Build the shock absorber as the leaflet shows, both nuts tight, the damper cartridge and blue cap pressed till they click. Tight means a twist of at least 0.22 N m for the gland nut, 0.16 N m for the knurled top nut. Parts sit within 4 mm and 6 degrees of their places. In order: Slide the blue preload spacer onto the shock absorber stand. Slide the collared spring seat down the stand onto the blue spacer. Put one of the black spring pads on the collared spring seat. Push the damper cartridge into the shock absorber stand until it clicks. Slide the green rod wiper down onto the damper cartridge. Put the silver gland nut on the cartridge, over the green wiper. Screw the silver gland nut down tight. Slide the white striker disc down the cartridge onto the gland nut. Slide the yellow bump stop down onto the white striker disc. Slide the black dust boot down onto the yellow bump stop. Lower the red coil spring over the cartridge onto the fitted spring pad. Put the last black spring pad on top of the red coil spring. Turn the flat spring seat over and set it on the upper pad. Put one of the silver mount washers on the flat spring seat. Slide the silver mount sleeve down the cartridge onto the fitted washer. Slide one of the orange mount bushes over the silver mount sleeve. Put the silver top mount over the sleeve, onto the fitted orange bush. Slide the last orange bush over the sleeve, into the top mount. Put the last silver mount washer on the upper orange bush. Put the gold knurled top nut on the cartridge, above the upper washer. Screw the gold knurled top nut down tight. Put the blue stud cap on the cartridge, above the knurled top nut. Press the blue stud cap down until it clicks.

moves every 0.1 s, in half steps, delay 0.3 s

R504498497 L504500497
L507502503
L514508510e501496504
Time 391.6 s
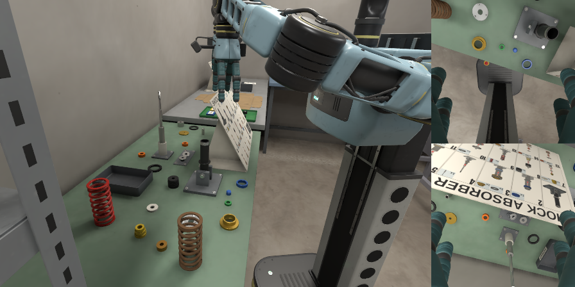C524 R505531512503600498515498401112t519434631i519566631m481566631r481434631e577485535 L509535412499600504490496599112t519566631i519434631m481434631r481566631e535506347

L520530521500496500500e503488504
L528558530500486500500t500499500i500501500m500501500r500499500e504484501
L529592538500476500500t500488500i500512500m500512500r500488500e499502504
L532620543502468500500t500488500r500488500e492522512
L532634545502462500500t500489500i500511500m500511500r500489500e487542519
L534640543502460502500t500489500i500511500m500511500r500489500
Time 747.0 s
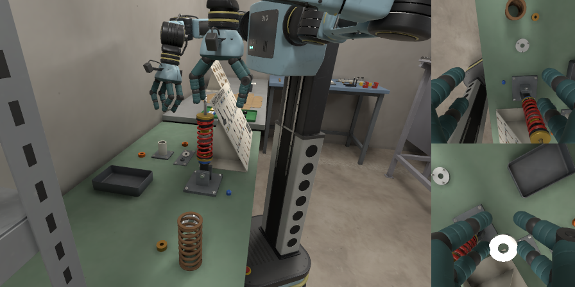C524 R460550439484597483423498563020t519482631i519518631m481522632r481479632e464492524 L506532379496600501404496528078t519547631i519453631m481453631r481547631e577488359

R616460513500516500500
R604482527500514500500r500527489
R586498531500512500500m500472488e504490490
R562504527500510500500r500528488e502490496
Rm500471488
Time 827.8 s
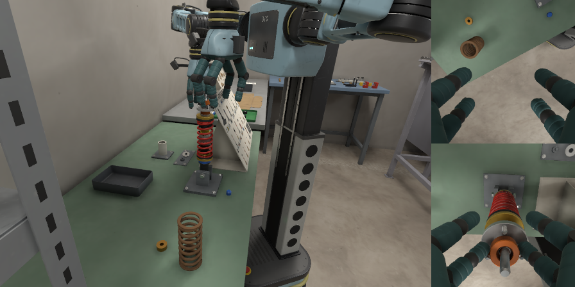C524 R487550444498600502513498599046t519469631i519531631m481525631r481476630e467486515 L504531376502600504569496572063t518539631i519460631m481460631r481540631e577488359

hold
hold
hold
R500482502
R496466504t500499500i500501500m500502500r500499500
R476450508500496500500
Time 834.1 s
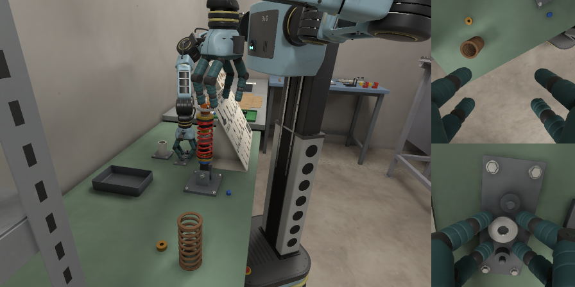C524 R466624494498600498400498506023t519482631i519521631m481518631r481481631e468516550 L504531376502600504569496572063t518539631i519460631m481460631r481540631e577488359

hold
hold
hold
hold
hold
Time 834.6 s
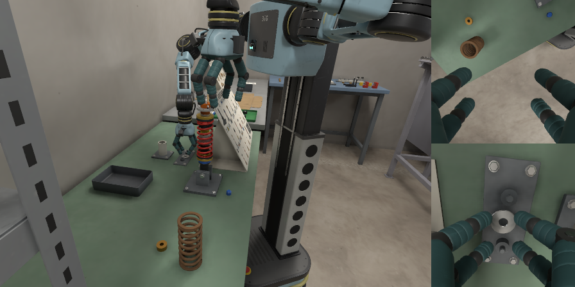C524 R466619494498600498400498506021t519482631i519519631m481518631r481481631e468513552 L504531376502600504569496572063t518539631i519460631m481460631r481540631e577488359

R500498498486500500500t500488500i500511500m500512500r500489500
R500498494470500502500t500487500i500512500m500513500r500488500e508494536
R500498490460500504500r500490500
R502498490454500503500 L502498504
R502498490454500503500
R502498490454498503500
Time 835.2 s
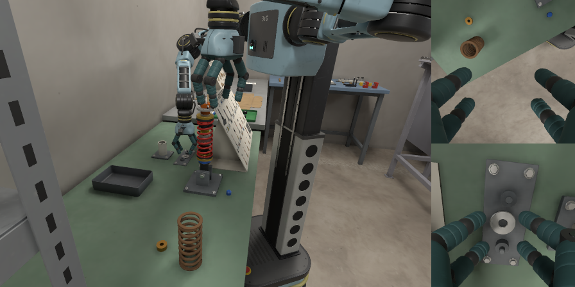C524 R466618493498600492400499507037t519472632i519526632m481526631r481474631e468513554 L504531376502600504569496572063t518539631i519460631m481460631r481540631e577488359

R502498492466498504500
R500498496
hold
R502500500496500500500
hold
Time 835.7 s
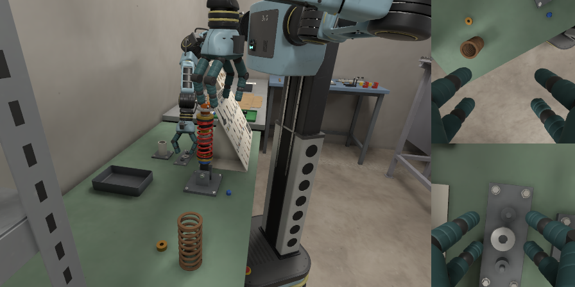C524 R466618490496593463400498506046t519469631i519531632m481531631r481469631e472514566 L504531376502600504569496572063t518539631i519460631m481460631r481540631e577488359

R502500502
hold
hold
R502504502t500505500i500495500m500495500r500505500
R502510504
R502514504t500502500i500499500m500499500r500501500
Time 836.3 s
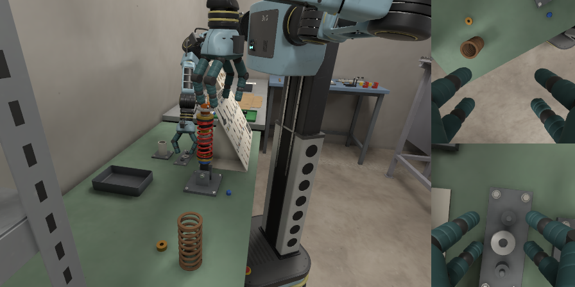C524 R466618490496592460400498506046t519469631i519531632m481531631r481469631e473514566 L504531376502600504569496572063t518539631i519460631m481460631r481540631e577488359

R502516504t500506498i500490497m500491498r500509498
R504514502t500501500i500498500m500499500r500501500
R504512502t500505499i500492498m500493499r500507498
R502510502t500499501i500503501m500502501r500498501
R502508502
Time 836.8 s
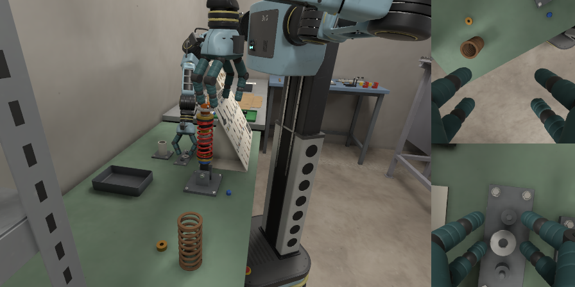C524 R466620490496592460400498506031t519475630i519523630m481524630r481477630e473515566 L504531376502600504569496572063t518539631i519460631m481460631r481540631e577488359

Rr500497501
Rt500499500
hold
Rt500507500i500494500m500494500r500506500
Rt500512500i500488500m500488500r500512500
